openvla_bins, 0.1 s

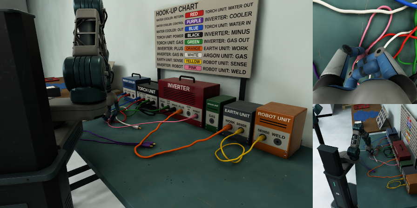R -251 75 1076, 0 88 48, 99 -5 9, 9, tips 0 -15 158, -13 0 129, 0 13 155, 23 0 97. Base. Camera 391, -2 -96 -28

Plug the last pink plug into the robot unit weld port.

128 128 128 128 128 128 0 128 128 128 128 128 128 128 128 128 128 128 128 128 128 128
